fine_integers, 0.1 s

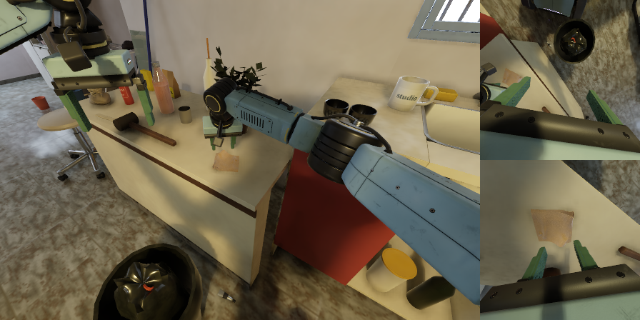R 643 -67 838, 33 0 -94, 4 100 1, 52. L 492 152 1032, 0 0 -100, 0 100 0, 110. Camera 105 -17 1221, 75 -15 -64, -20 -98 0
64253,-6653,83789,652,28054,58,5248,49209,15207,103235,-5,31405,8,11000

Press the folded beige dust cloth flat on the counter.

64371,-6544,83680,-1024,27844,543,5248,49207,15201,103235,-6,31405,12,11000
